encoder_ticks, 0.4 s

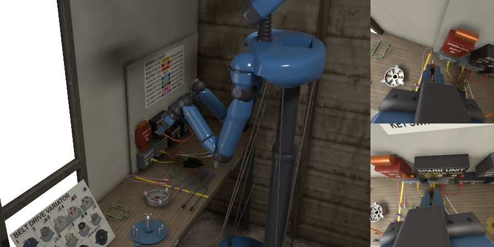R joints -8 4 133 -5 -99 6, 518 -172 302, 61 0 -79, 0 -100 0, 10. L joints -25 9 126 -15 -100 18, 527 68 303, 61 -1 -79, -1 -100 0, 10. Torso joints 788. Base. Camera -137 1978 1256, 24 -88 -41, -96 -27 1
1955,2088,3566,1991,918,2115,10,1762,2151,3486,1879,909,2248,10,788,0,0,2048

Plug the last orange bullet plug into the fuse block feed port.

1953,2088,3568,1990,916,2115,1,1763,2150,3489,1880,909,2247,0,788,-20,-95,2005
